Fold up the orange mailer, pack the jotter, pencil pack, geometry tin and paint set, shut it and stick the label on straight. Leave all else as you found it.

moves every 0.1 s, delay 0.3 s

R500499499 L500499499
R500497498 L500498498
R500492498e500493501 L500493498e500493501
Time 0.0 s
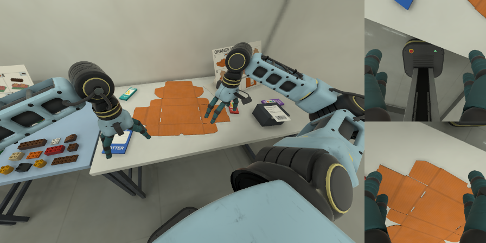C548 R541591345500600500416500445112t519434631i519566631m481566631r481434631e602557304 L452589307500600500584500555112t519566631i519434631m481434631r481566631e400544251 E466548

R500485498e500485501 L500485498e500486500
R500477499e499477501 L499477499e501478500
R499472499e499475502 L499471499e501475501
R499469499e499473502 L500469499e501473501
R499469499e499471501 L500469499e501472501
R500469499e500470501 L500470498e501471501
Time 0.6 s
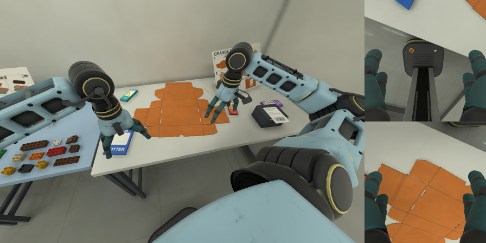C548 R541591345500600500416500445112t519434631i519566631m481566631r481434631e602557304 L452589306500600500584500555112t519566631i519434631m481434631r481566631e400544251 E466548

R500470498e500471500 L500471498e500471500
R500471498e500471500 L500471498e500471500
R500470498e500470500 L500471499e500471500
R500470499e500469501 L500470499e500471501
R500469499e499469501 L500470499e501470500
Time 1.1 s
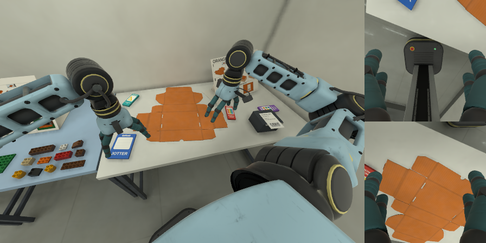C548 R541590345500600500417500445112t519434631i519566631m481566631r481434631e602556304 L452587306500600500584500555112t519566631i519434631m481434631r481566631e401543251 E466548

R499472499e499472501 L500472498e500473500
R499473498e500473501 L499473498e500474500
R499474498e500474500 L499474498e500475500
R500478498e500475499 L499478499e500477500
R500485498e501480499 L500485498e500482501
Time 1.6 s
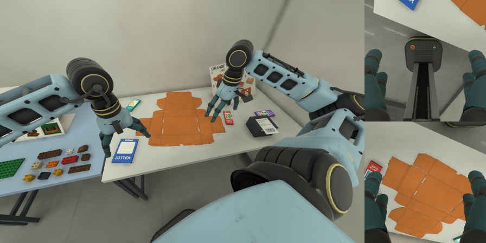C548 R541589345500600500417500445112t519434631i519566631m481566631r481434631e602556304 L452587307500600500584500555112t519566631i519434631m481434631r481566631e401543251 E466548

L500493498
hold
hold
hold
hold
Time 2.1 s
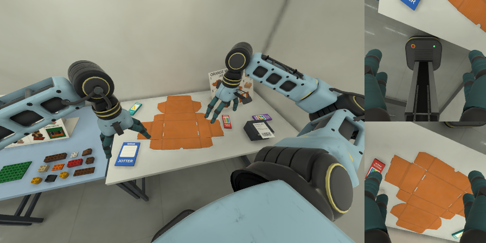C548 R541591345500600500417500445112t519434631i519566631m481566631r481434631e602557304 L452589306500600500584500555112t519566631i519434631m481434631r481566631e400544251 E466548

R500499500
R501502502501502501500
R502506506501505502500
R503511510502508503500e500510497
R504516515502510504500e501513497 L500499499
R504522519502511506500e501517496
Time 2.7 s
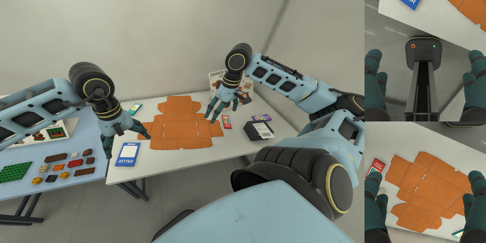C548 R541592345500600500416500446112t519434631i519566631m481566631r481434631e602557303 L452589306500600500584500555112t519566631i519434631m481434631r481566631e400544251 E466548

R503528522503513507500e500519496
R501534524503514508500e498526496
R497540524503514508500e495529498
R490545524503513508500e491532501
R482550524504511508500e487534504
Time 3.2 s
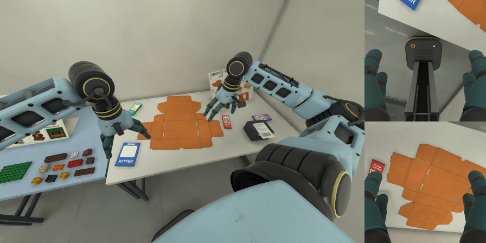C548 R542600353493600503409494459112t519434631i519566631m481566631r481434631e602562302 L452589307500600500584500555112t519566631i519434631m481434631r481566631e400544251 E466548

R472553523505509507500e482535508
R462553521505506507500e477536511
R451551519506503506500e471534515
R442547516508499505500e467531518
R435541514510496504500e464524521
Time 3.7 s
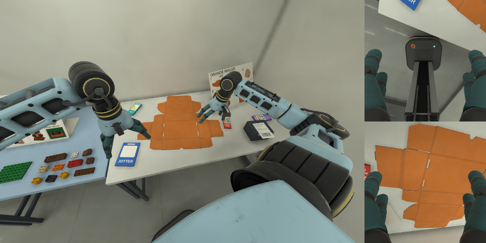C548 R536620363483598508404486474112t519434631i519566631m481566631r481434631e599574303 L452589306500600500584500555112t519566631i519434631m481434631r481566631e400544251 E466548

R432534511512492503500e462518523
R431527510513490502500e462511524
R433520508514489500500e462505524
R437514507515488500500e463501523
R444508506515488499500e466496521
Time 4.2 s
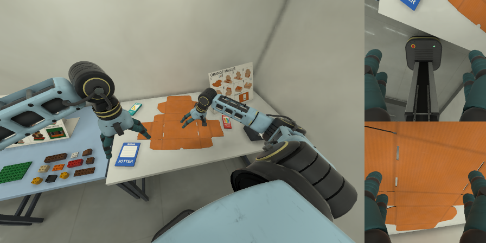C548 R512638370478596518406484469112t519434631i519566631m481566631r481434631e585586311 L452589306500600500584500555112t519566631i519434631m481434631r481566631e401544251 E466548

R452504506515488499500e470494519
R460500505513489498500e474492516
R469498504511491498500e479493513
R477497503509493499500e484494509
R485498502e490496506
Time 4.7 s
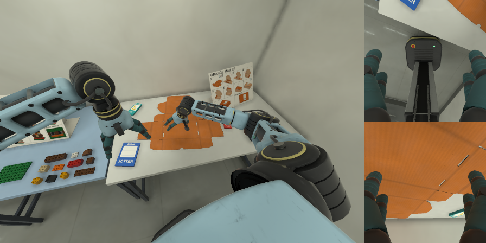C548 R489644374475592532413493452112t519434631i519566631m481566631r481434631e571586320 L453589306500600500584500555112t519566631i519434631m481434631r481566631e401544251 E466548

R492498500504498500500
R497498500502499500500
R499499499
hold
hold
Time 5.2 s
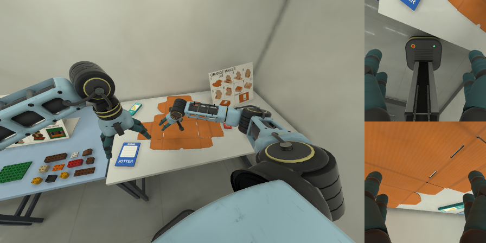C548 R481643376474588539416500445112t519434631i519566631m481566631r481434631e565584324 L453589306500600500584500555112t519566631i519434631m481434631r481566631e401544251 E466548

hold
hold
R500498497
hold
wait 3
B501500497
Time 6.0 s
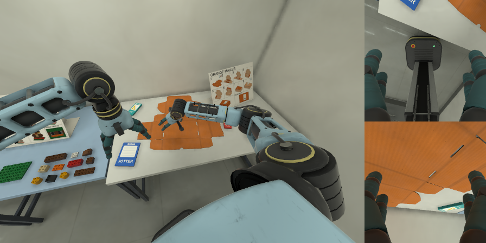C548 R481643376474588539417500445112t519434631i519566631m481566631r481434631e565584324 L453589306500600500584500555112t519566631i519434631m481434631r481566631e401544251 E466548

B505500488
B510500474
B516500459
B521499447
B525499437
B528498430
